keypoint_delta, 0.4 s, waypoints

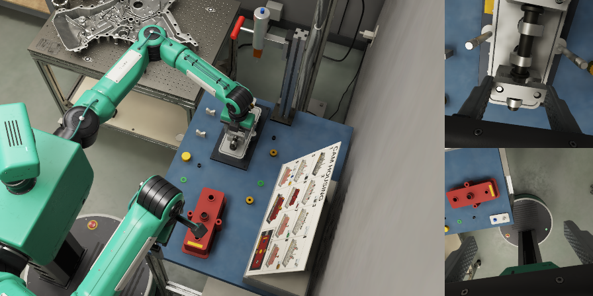R -118 1148 397, 0 100 0, -34 0 -94, 110. L 63 1567 917, 0 100 0, 94 0 -35, 63. Base. Camera 1672, 1 88 48, 100 -1 0

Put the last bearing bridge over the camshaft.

R501500500 L499514499493499504512500497 B501500500
